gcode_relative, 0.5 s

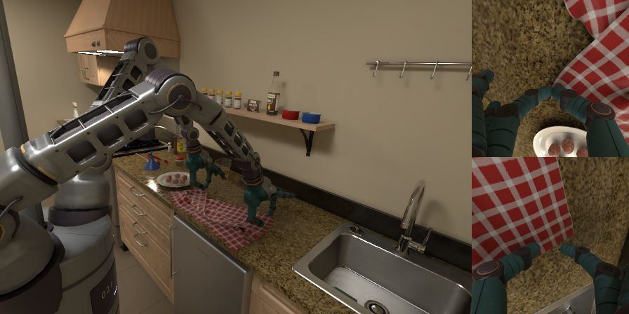R 720 416 44, 32 30 -90, 66 61 44, 41, tips 0 -36 232, 37 164 207, 0 34 234, -37 164 207. L 386 743 42, 22 22 -95, -67 -67 -31, 0, tips 0 17 232, 37 -124 232, 0 -9 235, -37 -124 232. Camera 541 -620 669, 2 95 -31, 100 0 7

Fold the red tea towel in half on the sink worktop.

T1 G91 G1 X24.6 Y22.8 Z-1.6 A0.0 B0.0 C0.0 S42.5
T2 G91 G1 X-0.2 Y0.0 Z0.1
